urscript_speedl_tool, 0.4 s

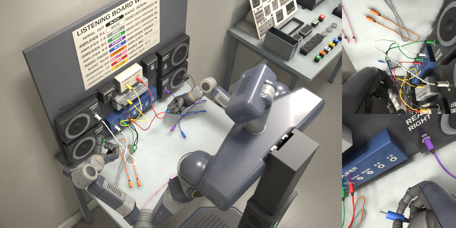R 20 1445 1134, -61 42 -67, -35 62 70, 2, tips 18 34 106, 20 56 108, 7 45 62, -10 43 56, -22 42 50. L -230 1241 853, 4 -12 99, -39 -91 -10, 12, tips 18 -28 106, 18 -67 108, 7 -44 74, -10 -40 66, -21 -39 59. Base. Camera 1571, 2 79 62, 100 -2 0

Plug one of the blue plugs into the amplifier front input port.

speedl(in_tool([0.043, 0.013, 0.035, 0.10, 0.43, 0.58]), a=5) # right
rq_move(255) # right
set_thumb([0.000, 0.000, 0.000]) # right
set_index([0.000, 0.000, 0.000]) # right
set_middle([0.000, 0.000, 0.000]) # right
set_ring([0.000, 0.000, 0.000]) # right
set_little([0.000, 0.000, 0.000]) # right
speedl(in_tool([0.000, 0.000, 0.000, 0.00, 0.00, 0.00]), a=5) # left
rq_move(223) # left
set_thumb([0.000, 0.000, 0.000]) # left
set_index([0.000, 0.000, 0.000]) # left
set_middle([0.000, 0.000, 0.000]) # left
set_ring([0.000, 0.000, 0.000]) # left
set_little([0.000, 0.000, 0.000]) # left
set_base([0.000, 0.000, 0.000])
